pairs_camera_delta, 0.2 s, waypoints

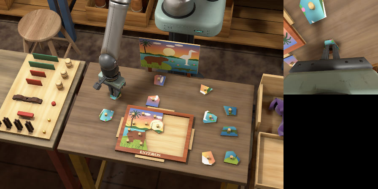R -123 -7 1803, 5 58 81, -84 -42 35, 11. Base. Camera 1480, -5 -58 -81

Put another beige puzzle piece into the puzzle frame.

position x=-1 y=-1 z=-2 rotation rx=+0.0 ry=+0.0 rz=-0.1 grip=-3 | base forward=+0 left=+0 turn_left=+0.0
